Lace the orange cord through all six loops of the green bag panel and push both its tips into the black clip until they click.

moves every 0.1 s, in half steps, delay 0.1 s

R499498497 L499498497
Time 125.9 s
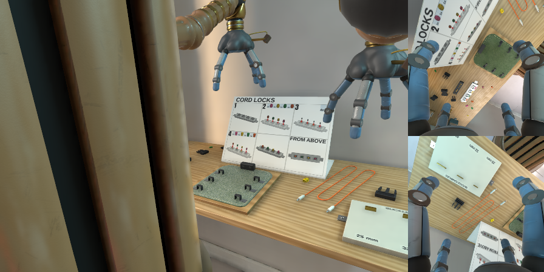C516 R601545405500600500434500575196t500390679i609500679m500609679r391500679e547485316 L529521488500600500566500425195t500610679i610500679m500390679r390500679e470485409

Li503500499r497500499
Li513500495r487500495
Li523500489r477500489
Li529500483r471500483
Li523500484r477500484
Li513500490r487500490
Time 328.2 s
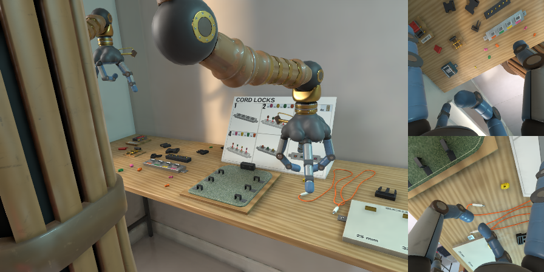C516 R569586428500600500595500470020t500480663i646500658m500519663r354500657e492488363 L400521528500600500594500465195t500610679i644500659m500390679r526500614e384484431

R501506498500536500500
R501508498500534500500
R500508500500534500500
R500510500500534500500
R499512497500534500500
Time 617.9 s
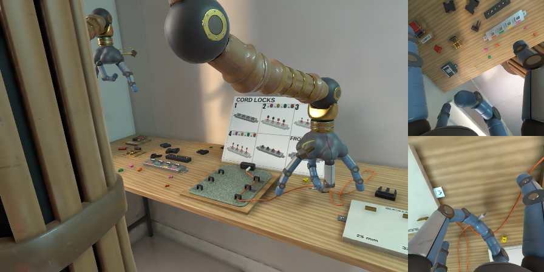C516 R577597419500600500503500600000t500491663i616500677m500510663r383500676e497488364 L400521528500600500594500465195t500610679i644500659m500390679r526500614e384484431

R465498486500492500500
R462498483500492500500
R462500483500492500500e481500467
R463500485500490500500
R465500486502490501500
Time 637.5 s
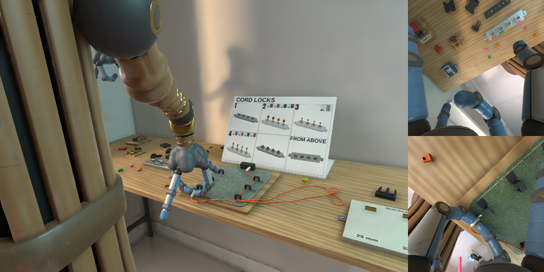C516 R483603436504600506584500446011t500485662i646500658m500515663r354500658e473484340 L400521529500600500594500465195t500610679i644500659m500390679r526500614e384484431

Rm500495500
Rt500505500m500495500
Rt500501499m500498498r501500501
Ri497500503m500497497r505500504
Ri495500504r506500505
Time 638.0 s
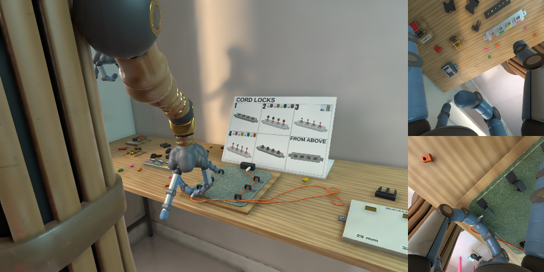C516 R483603436504600506584500446001t500490663i646500658m500511664r354500658e473484340 L400521529500600500594500465195t500610679i644500659m500390679r526500614e384484431

Rt500503499i494500505m500496498r507500505
Rt500503499i495500504r507500506
Ri494500504r508500505
hold
Ri495500503m501497498r502500501
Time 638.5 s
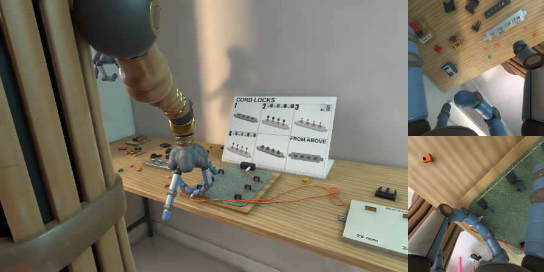C516 R483603436504600506584500446001t500490663i638500664m499510663r364500666e473484340 L400521529500600500594500465195t500610679i644500659m500390679r526500614e384484431

Ri496500503r501500501
hold
hold
R501498498500496500500
R501498498500490500500
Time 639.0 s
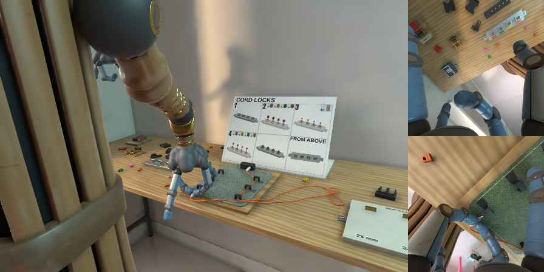C516 R483603436504600506584500446001t500490663i632500669m500510663r368500668e473484340 L400521529500600500594500465195t500610679i644500659m500390679r526500614e384484431

R502496501502482501500
R502494501502478501500
R501496498500478500500
R501498498500476500500
R503500499500476500500
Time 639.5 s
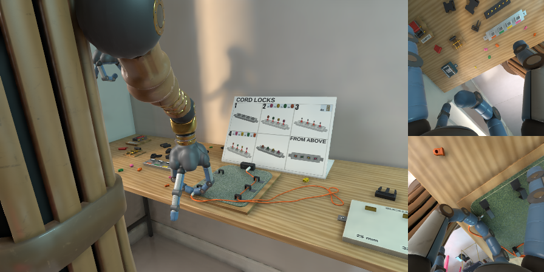C516 R484602436503600507593500463000t500490663i632500669m500510663r368500669e474484339 L400521529500600500594500465195t500610679i644500659m500390679r526500614e384484431

R503500499500476500500
R501498498500476500500
R503498499500476500500
R503500499498476499500
R501500498497476501500
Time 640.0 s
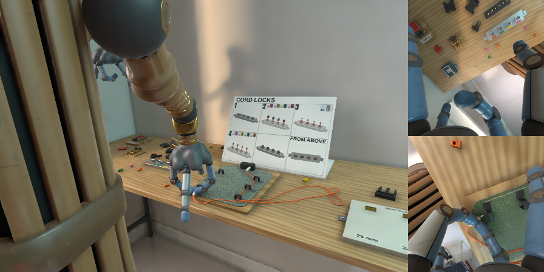C516 R484602437501600507599500486000t500490663i632500669m500510663r368500669e476485338 L400521529500600500594500465195t500610679i644500659m500390679r526500614e384484431

R501500498499476502500
R503500499500476500500
R503500499500476500500
R500500500500476500500
R500502500500482500500
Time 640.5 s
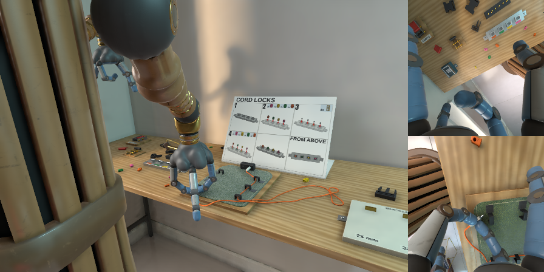C516 R484602437499600507600500510000t500490663i632500669m500510663r368500669e479485339 L400521529500600500594500465195t500610679i644500659m500390679r526500614e384484431

R501502498498488499500
hold
R501500498500498500500
hold
hold
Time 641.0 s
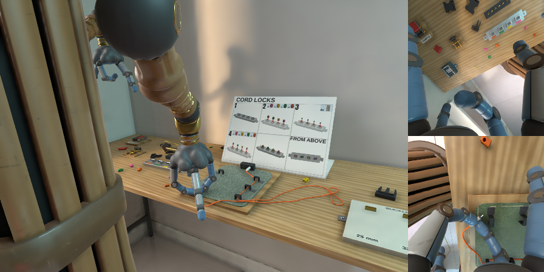C516 R484603437499600506598500518000t500490663i632500669m500510663r368500669e480485340 L400521529500600500594500465195t500610679i644500659m500390679r526500614e384484431

Rt500502498m499498499
hold
Rt500501500m500499500
Rt500499500m500501500
Rt500498500m500502500
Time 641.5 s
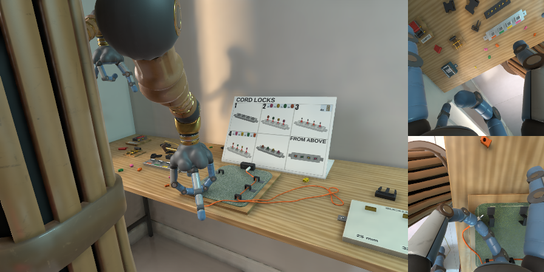C516 R484603437499600506598500518000t500490663i632500669m500510663r368500669e480485340 L400521529500600500594500465195t500610679i644500659m500390679r526500614e384484431

Rt500497500m500503500
Rt500497500m500503500
Rt500496500i502500499m500504500r498500499
Ri508500494r492500494
Ri510500492r490500492
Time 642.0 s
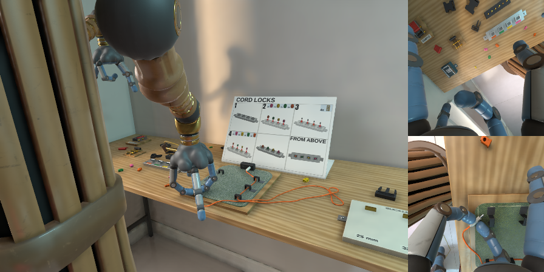C516 R484603437499600506598500518009t500486663i633500668m500514663r367500668e480485340 L400521529500600500594500465195t500610679i644500659m500390679r526500614e384484431

Ri510500492r490500492
Ri507500494r493500494
Ri505500496r495500496
hold
hold
hold
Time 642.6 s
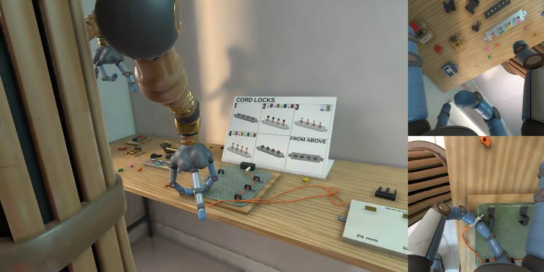C516 R484603437499600506598500518012t500485663i646500657m500515663r354500657e480485340 L400521529500600500594500465195t500610679i644500659m500390679r526500614e384484431

R500498494
R501500492
R501500492
R502500490
R502500490
R502500490
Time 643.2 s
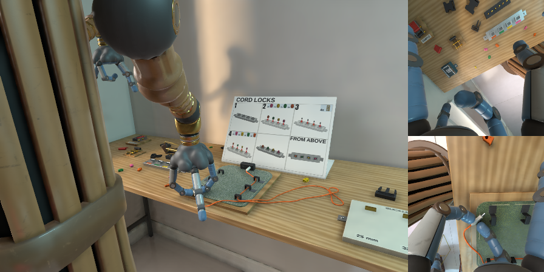C516 R485603436499600506598500518012t500485663i646500657m500515663r354500657e479485338 L400521529500600500594500465195t500610679i644500659m500390679r526500614e384484431

R502500490
R501500492
R500500494
hold
R501498498
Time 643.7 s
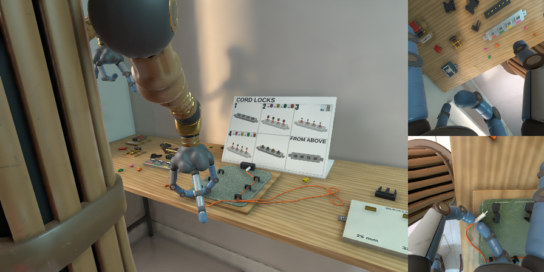C516 R485603434499600506598500518012t500485663i646500657m500515663r354500657e479485337 L400521529500600500594500465195t500610679i644500659m500390679r526500614e384484431

hold
hold
R501500498
R501502496
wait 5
Rm499501501
hold
hold
Rt500505500m500496500
hold
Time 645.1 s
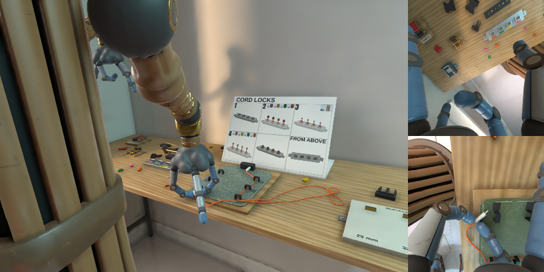C516 R485603433499600506598500518011t500485663i646500658m500515662r354500657e479485337 L400521529500600500594500465195t500610679i644500659m500390679r526500614e384484431

Rt500505500m500495500
Rm500496500
Rt500499500m500496500
Rm500496500
Rm500495501
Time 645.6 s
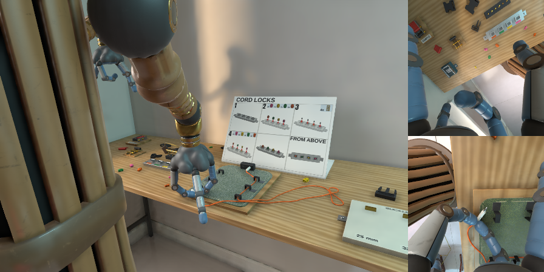C516 R485603433499600506598500518000t500490663i646500658m500509662r354500657e479485337 L400521529500600500594500465195t500610679i644500659m500390679r526500614e384484431

R501500498m500495502
Rm500495501
Rt500503499i498500502m500499498r502500502
Rt500503498i494500505r507500506
Rt500504498m500499497r507500506
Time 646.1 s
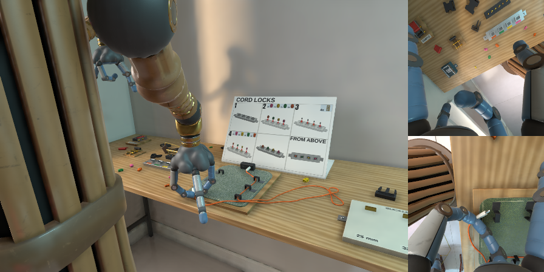C516 R485603433499600506598500518000t500487664i646500658m500504664r354500658e479485337 L400521529500600500594500465195t500610679i644500659m500390679r526500614e384484431

Ri495500504r507500505
Ri494500505m500497498r506500504
Ri493500505r506500504
hold
R500498500i498500501r503500503
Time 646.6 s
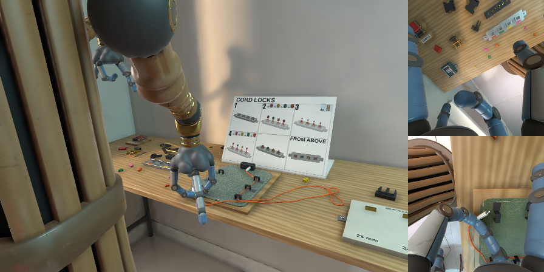C516 R485603433499600506598500518000t500489663i636500666m500506663r365500666e479485337 L400521529500600500594500465195t500610679i644500659m500390679r526500614e384484431

R499498502i498500501r502500502
R499496504
R499496504r501500500
R500496504
R500498504
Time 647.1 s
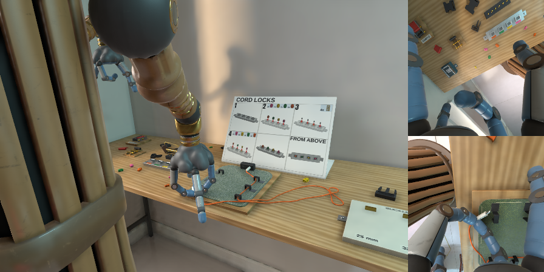C516 R485603434499600506598500518000t500489663i632500668m500506663r368500668e479485337 L400521529500600500594500465195t500610679i644500659m500390679r526500614e384484431

R499498504
R499498504
R500498504
R500500504
R499502504
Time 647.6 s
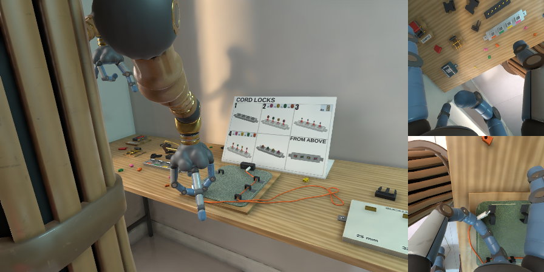C516 R485602436499600506598500518000t500489663i632500668m500506663r368500668e479485339 L400521529500600500594500465195t500610679i644500659m500390679r526500614e384484431

R499502502
R500502500
hold
hold
hold
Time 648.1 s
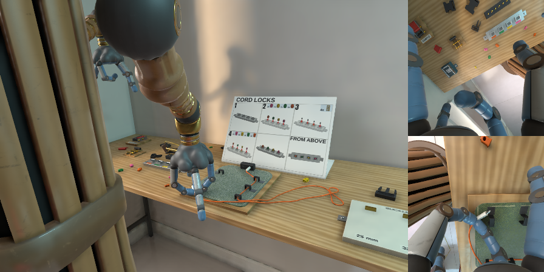C516 R484603437499600506598500518000t500489663i632500668m500506663r368500668e480485340 L400521529500600500594500465195t500610679i644500659m500390679r526500614e384484431

Rt500501499i503500498m500500499r497500498
Rt500498499i510500493m500505499r491500493
Rt500497500i512500491m500508500r488500491
Rt500496500i511500491m500508500r490500492
Ri506500495m500505501r494500495
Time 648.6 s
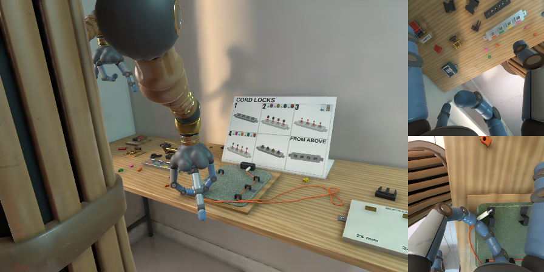C516 R484603437499600506598500518005t500487663i642500661m500511662r358500661e480485340 L400521529500600500594500465195t500610679i644500659m500390679r526500614e384484431

Rt500499500
hold
hold
hold
R501500498500504500500
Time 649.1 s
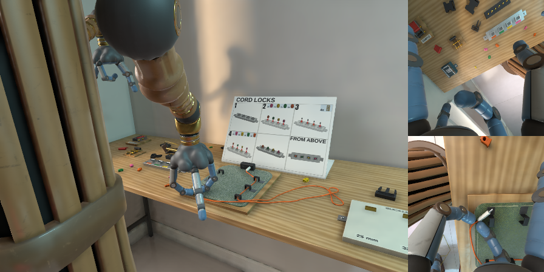C516 R484603437499600506598500518009t500485663i646500657m500514663r355500658e480485340 L400521529500600500594500465195t500610679i644500659m500390679r526500614e384484431

R500500500500508500500
R499500502500512500500
R499500502500516500500m500501500
R499500502500518500500
R497500501502518501500
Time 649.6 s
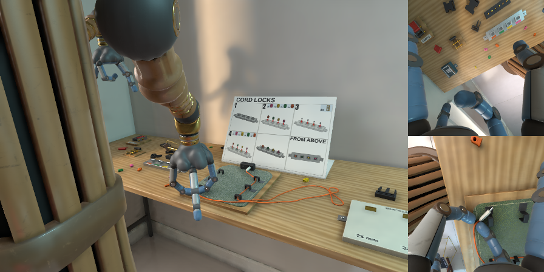C516 R484603438500600505600500507009t500486663i646500657m500514662r355500658e479486341 L400521529500600500594500465195t500610679i644500659m500390679r526500614e384484431

R497498501502518501500m500501501
R498498499500518500500
R500500500500514500500e507502505
R500500500500508500500
R500500500500504500500
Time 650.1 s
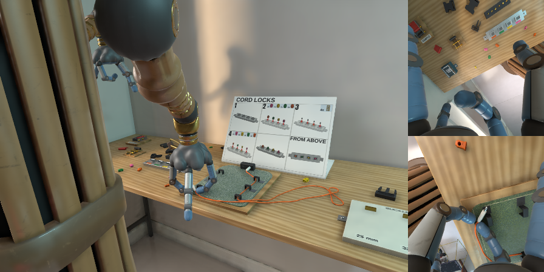C516 R484603438501600506600500491010t500486663i646500657m500515663r355500658e479486341 L400521529500600500594500465195t500610679i644500659m500390679r526500614e384484431

R501500498
hold
hold
hold
Rt500502500m500498500
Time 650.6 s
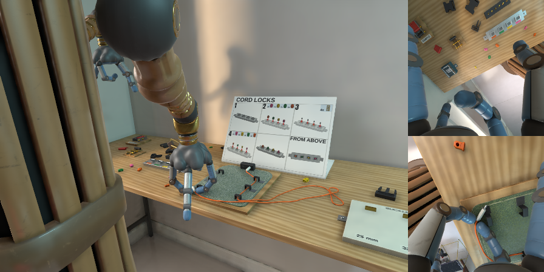C516 R484603438501600506600500490010t500486663i646500657m500515663r355500658e479486341 L400521529500600500594500465195t500610679i644500659m500390679r526500614e384484431

Rt500505500m500495500
hold
Rt500505500m500495500
Rt500505500m500495500
Rm500495501
Rt500499500m500499500
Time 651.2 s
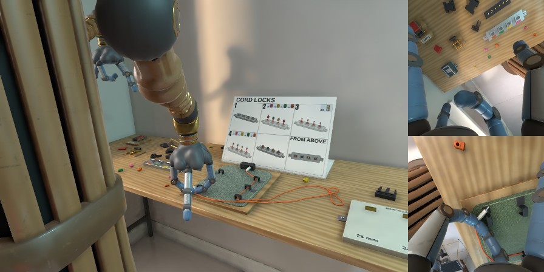C516 R484603438501600506600500490000t500491663i646500657m500509663r355500658e479486341 L400521529500600500594500465195t500610679i644500659m500390679r526500614e384484431

Rt500503498i498500502m500496497r502500502
Ri496500504m500496497r505500504
Ri494500505r506500505
Ri495500504r507500505
Ri496500504r506500504
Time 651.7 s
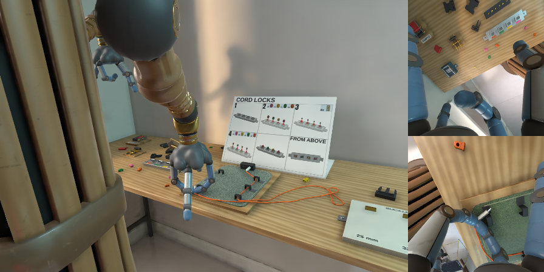C516 R484603438501600506600500490000t500492663i644500660m500508663r358500660e479486341 L400521529500600500594500465195t500610679i644500659m500390679r526500614e384484431

Ri495500504r505500504
hold
Ri499500501r503500502
R500500496r504500503
R500498494
